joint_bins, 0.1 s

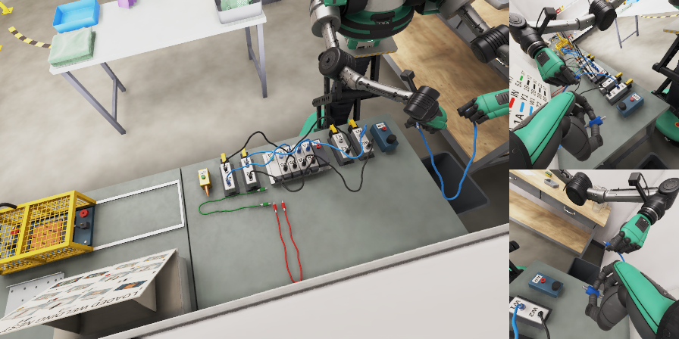R joints 77 5 -38 49 80 -103 -54, 542 -10 300, -16 -2 -99, -10 100 0, 2, tips 18 34 106, 19 58 108, 6 45 62, -10 43 55, -22 42 50. L joints 70 24 -32 64 85 -110 -54, 529 160 302, -16 1 -99, 1 100 1, 3, tips 18 -34 106, 19 -58 108, 7 -45 63, -10 -43 56, -22 -42 51. Torso joints 336. Base. Camera 990 -513 992, -46 -4 -89, 8 99 -9

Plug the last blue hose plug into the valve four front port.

127 125 133 124 122 126 126 0 128 128 128 128 128 128 128 128 128 128 128 128 128 128 128 127 126 130 125 125 127 126 1 128 128 128 128 128 128 128 128 128 128 128 128 128 128 128 135 128 128 128
